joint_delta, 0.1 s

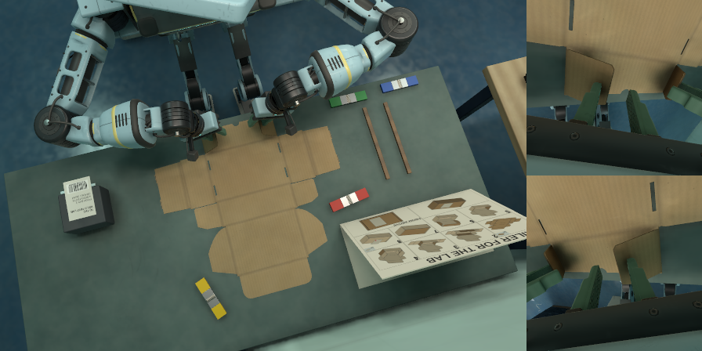R joints 110 39 -77 123 88 -77 83, 422 -60 866, 0 39 -92, -2 -92 -39, 36. L joints 125 42 -94 124 95 -63 80, 417 69 867, -1 -41 -91, 0 -91 41, 36. Torso joints 329. Base. Camera 805 -29 1986, -20 6 -98, 26 97 1

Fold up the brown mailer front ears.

R539523523481559452467500 L543523514482557445460500 B500500500
